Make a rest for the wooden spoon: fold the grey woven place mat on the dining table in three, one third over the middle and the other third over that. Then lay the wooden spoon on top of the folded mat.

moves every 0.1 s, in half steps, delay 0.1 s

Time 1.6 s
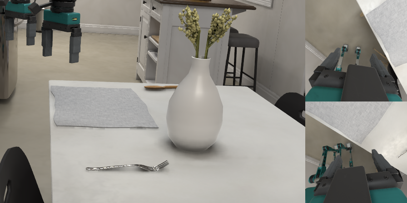C516 R441577603500600500582500442094e438512530 L394582677500600500582500443094e323536691

hold
R500504500 L500504500
R500516500e500516500 L500516500e500516500
R500532500e500534500 L500532500e500534500
R500546500e500544500 L500546500e500544500
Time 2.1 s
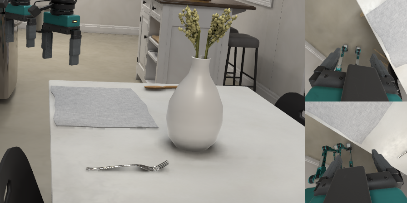C516 R441580603500600500582500442094e438513530 L394584677500600500582500443094e323537691

R500554500e502546501 L500554500e500548500
R500546500e502542501 L500546500e500544500
R500538500e500538500 L500538500e500538500
R500538500e500538500 L500536500e500538500
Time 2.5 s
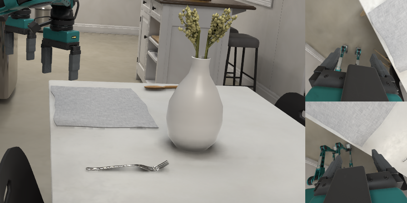C516 R441590603500600500582500442094e438523530 L394595677500600500582500443094e323547691

R500538500e500538500 L500538500e500538500
R500536500e500538500 L500538500e500536500
R500534500e498536499 L500534500e500536500
R500528500e498536499 L500526500e500534500
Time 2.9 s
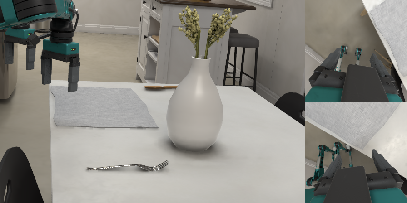C516 R441599603500600500582500442094e438531530 L394603677500600500582500443094e323555691

Re498522499 L500512500
hold
hold
R500502500
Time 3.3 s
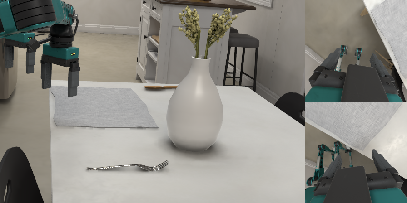C516 R441601603500600500582500442094e438536530 L394605677500600500582500443094e323560691

hold
hold
R503500499500502500500
R510500498501504498500
R520500493503510497500
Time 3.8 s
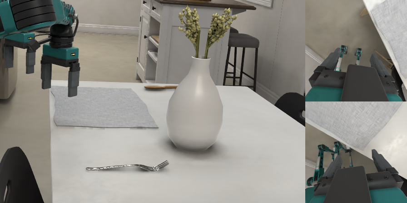C516 R441601603500600500581500442094e438536530 L394606677500600500582500443094e323560691

R530500491505516498500e496514483
R538500488506520496500e495516481
R546502484507524494500e495524476
R549506482506528496500e497532475
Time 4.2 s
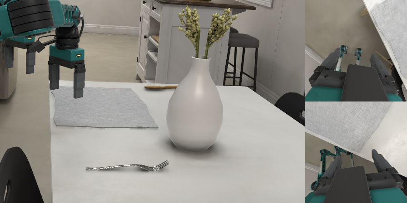C516 R448601601503600503575500433094e437539526 L394606677500600500582500443094e323560691

R552510481506530496500
R553514481506530496500e500542480
R552518485508530497500e501548483
R549522488508530497500e503552488
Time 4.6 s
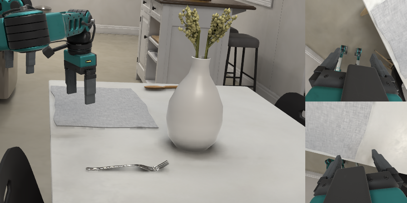C516 R459603596507599508558502419094e437547521 L394606677500600500582500443094e323560691

R544524493505528498500e506550496
R539526499503526499500e510546507
R536528507503524499500e512544514
R532526511503520497500e513538516
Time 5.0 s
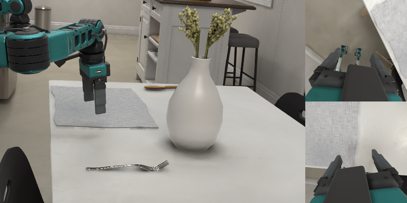C516 R469609595510599510539506408094e438558520 L394606677500600500582500443094e323560691

R526522515502516496500e514536519
R523516518500514496500
R520514519500512496500e514526523
R516512518499510497500e512506518
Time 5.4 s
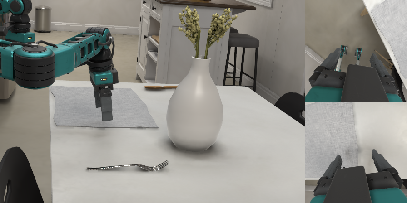C516 R475613598513599510526506404094e441567525 L394606677500600500582500443094e323560691

R513504516499506497500e510500517
R508504512499504497500e505506513
R506504507
hold
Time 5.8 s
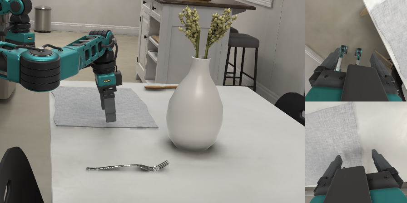C516 R478615602515598508521505402094e443569529 L394606677500600500582500443094e323560691

hold
hold
R501500498501502498464
R501504498
R501508498
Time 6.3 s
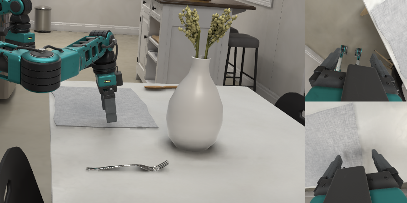C516 R479615602516598508520505402094e443569529 L394606677500600500582500443094e323560691

R502508496
R500508496
R499510497
R500512500
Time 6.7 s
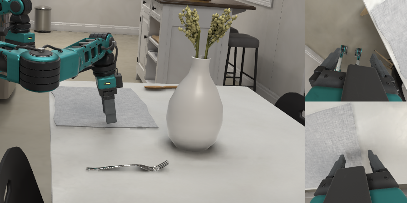C516 R479617601517598509520505402067e443569528 L394606677500600500582500443094e323560691

R500510500
R500510500
R500512500
R500512500
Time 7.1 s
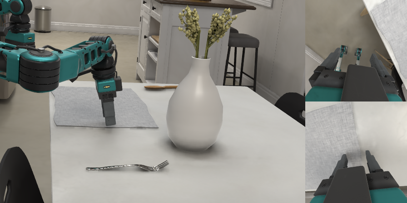C516 R479619601516598509520505402058e443569528 L394606677500600500582500443094e323560691

R500512500
R500512500
R500510500
R500510500
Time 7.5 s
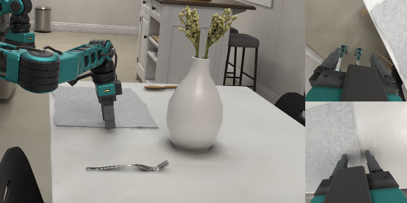C516 R479622601516598508520505402058e442569528 L394606677500600500582500443094e323560691

R500512500
R500516500
R500502500
hold
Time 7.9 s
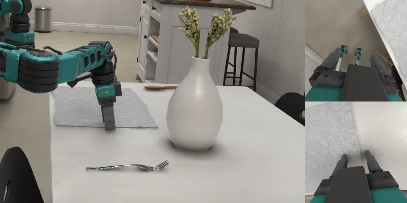C516 R479623601517598508520505402058e443570528 L394606677500600500582500443094e323560691

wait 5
R500504500
hold
R500506500
R501506503502500501490
R500506506
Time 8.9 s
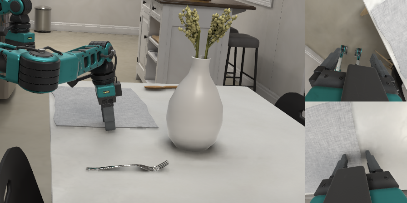C516 R479623601517598508520505402058e442570528 L394606677500600500582500443094e323560691

R498506510502500501481
R498506514
R497506518502498501480
R497506518
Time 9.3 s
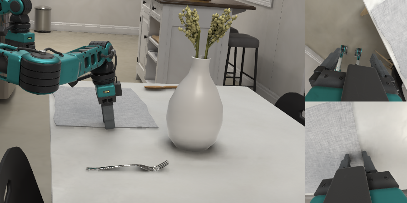C516 R478623602516598508520505402036e443570529 L394606677500600500582500443094e323560691

R498504514502500501490
R496504514502500501490
R498506510500500500490
R497506512500500500490
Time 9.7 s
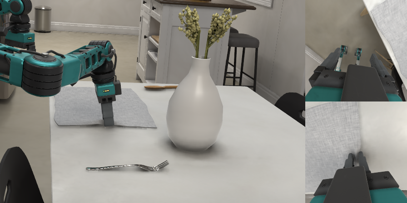C516 R478623605516598509520506402016e444572531 L394606677500600500582500443094e323560691

R498506510500502500494
R498506510
R498506510
hold
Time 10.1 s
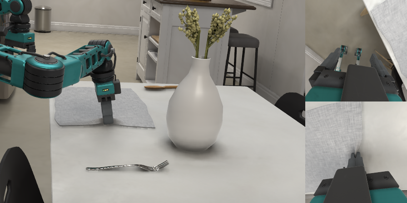C516 R477623607516598509520506402005e444573533 L394606677500600500582500443094e323560691

hold
R499508502
hold
hold
R500502500
hold
hold
hold
R500500500
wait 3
R500500500500500500504
hold
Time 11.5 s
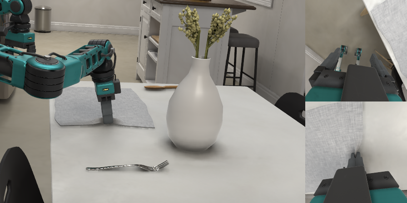C516 R477623608516598509520506402005e444574533 L394606677500600500582500443094e323560691

R500500500500500500495
hold
hold
hold
